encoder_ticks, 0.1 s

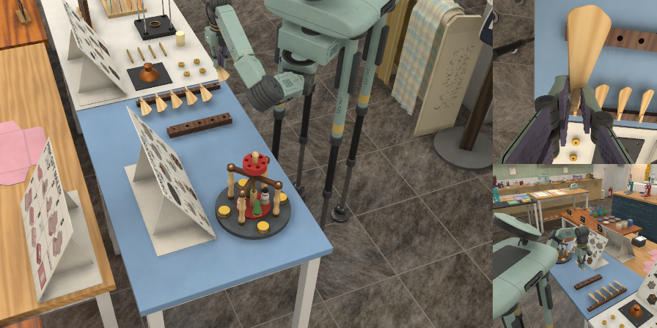R joints -16 111 47 118 48 111 -5, 403 -235 243, -1 -2 -100, 90 -43 0, 12. Torso joints 616. Base. Camera 1786 846 1430, -59 -41 -70, -58 81 2
1871,3315,2583,3396,2589,3312,1992,12,616,0,0,2048

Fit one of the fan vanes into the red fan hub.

1787,3328,2559,3368,2571,3345,2090,8,618,0,0,2048
